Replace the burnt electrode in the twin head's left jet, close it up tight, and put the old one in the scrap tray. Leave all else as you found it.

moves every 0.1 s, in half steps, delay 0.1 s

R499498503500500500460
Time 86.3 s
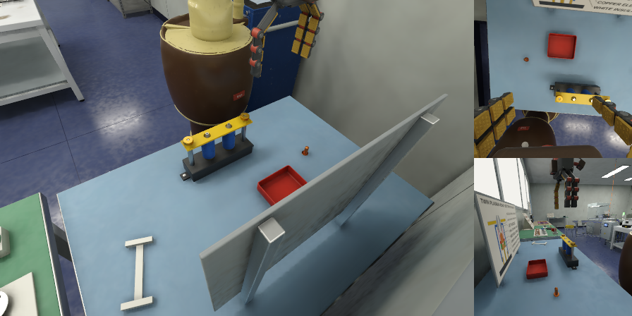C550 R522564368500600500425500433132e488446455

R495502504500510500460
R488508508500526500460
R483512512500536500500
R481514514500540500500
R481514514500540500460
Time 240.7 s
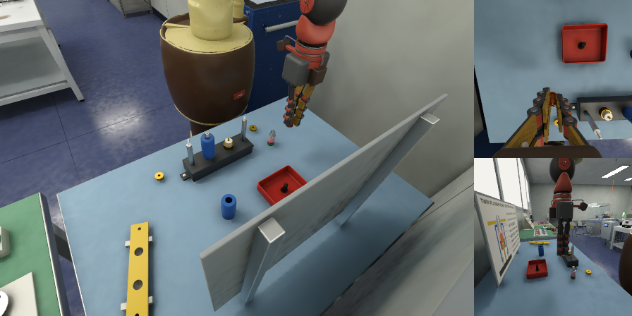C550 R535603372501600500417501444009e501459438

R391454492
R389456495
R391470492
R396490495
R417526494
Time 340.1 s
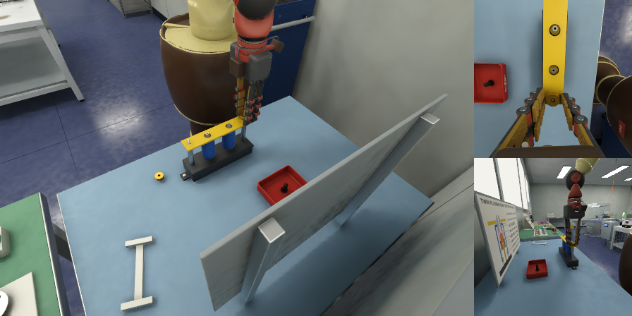C550 R506604377500600500430500572032e488456443

R501498502502380499500
R500498500500380500500
R498496501500380500500
R499496503500380500500
R499496503500380500500
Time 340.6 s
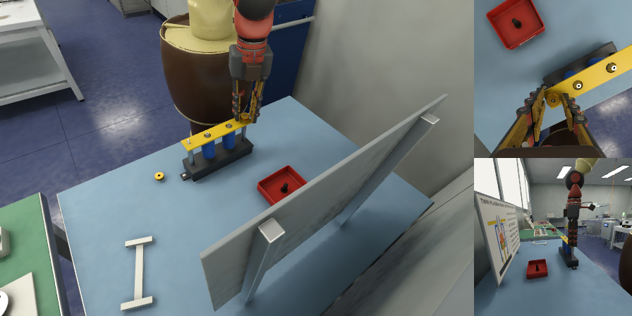C550 R506604377500600500403500476032e488456443

R499498503500380500500
R499496503500380500500
R501496502500380500500
R501496502500380500500
R501498502500380500500
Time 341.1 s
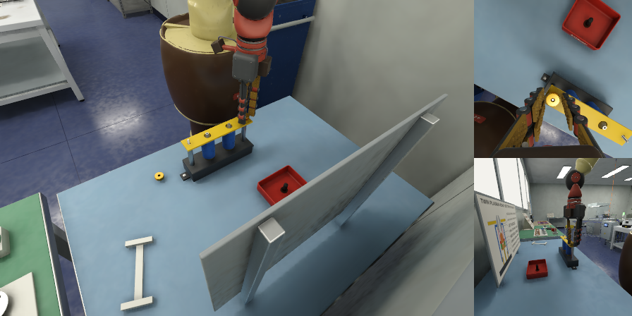C550 R506604377500600500472500404032e488456443

R499498503500380500500
R499498503500380500500
R499496503500380500500
R499496503500380500500
R501496502500380500500
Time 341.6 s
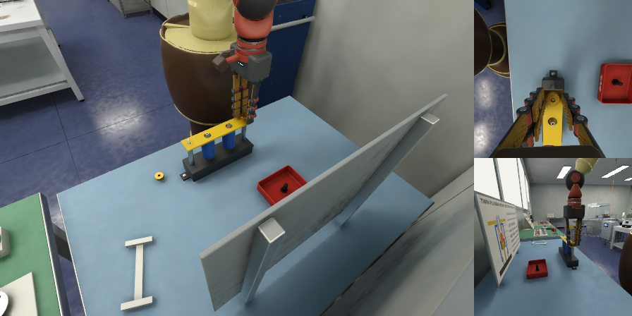C550 R506604377500600500569500428032e488456443

R501498502500380500500
R501498502500404500500
R499496503500448500500
R499496503
hold
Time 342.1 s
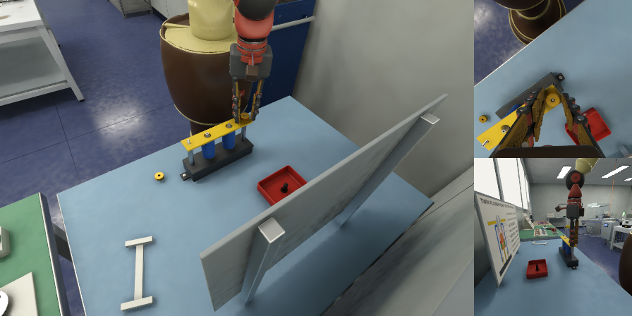C550 R507604377500600500600500504032e488456443

hold
R499498503500502500482
hold
hold
hold
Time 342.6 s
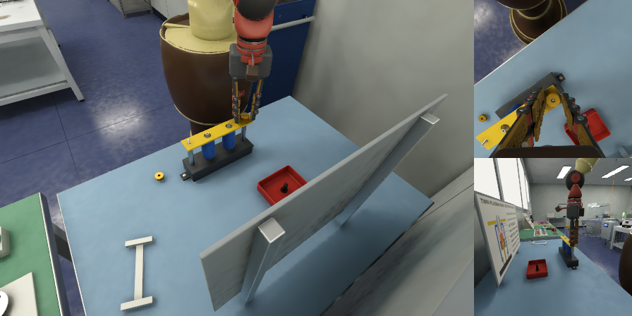C550 R506604377500600500600500504032e488456443

R501496502
hold
hold
hold
hold
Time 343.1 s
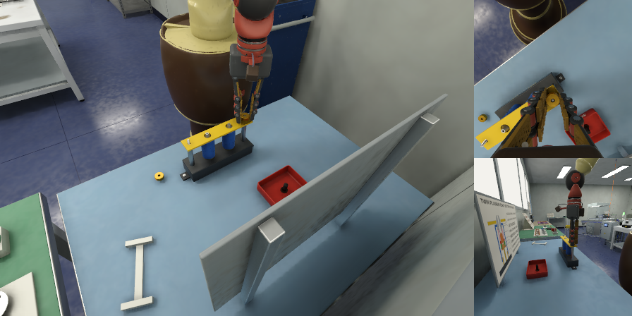C550 R507604377500600500600500504023e488456443

hold
R499496503500524500500
R499496503500568500500
R499496503500604500500
R499496503500618500500
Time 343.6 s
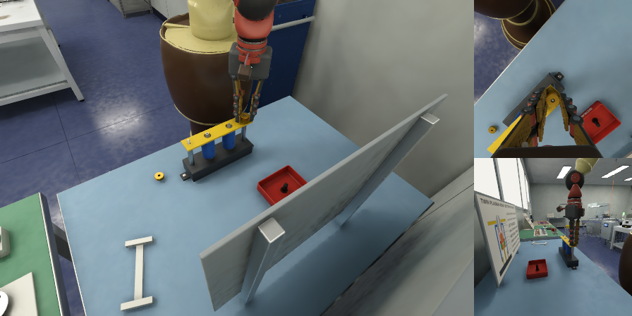C550 R507604377500600500597500475023e488456443

R499496503500620500500
R499496503498620501500
R499496503498620501500
R499496503500620500500
R499496503499620498500
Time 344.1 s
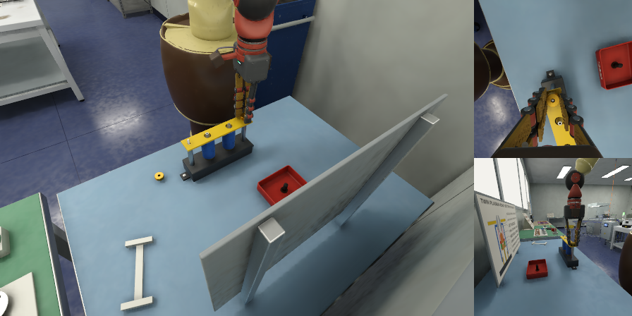C550 R507604377500600500527500404023e488456443

R499496503500620500500
R499496503500618500500
R499496503500618500500
R499496503500620500500
R499496503500620500500
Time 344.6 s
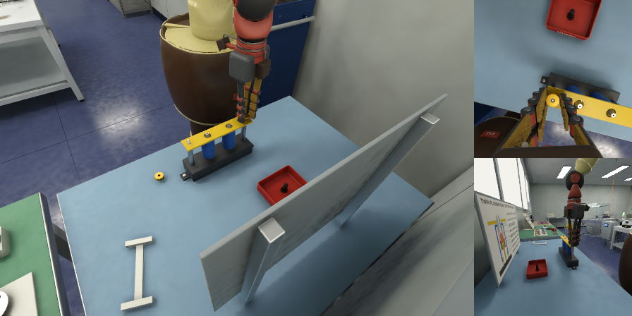C550 R506604377500600500431500427023e488456443

R499496503500620500500
R501496502500620500500
R501496502500620500500
R501496502500620500500
R501496502500620500500
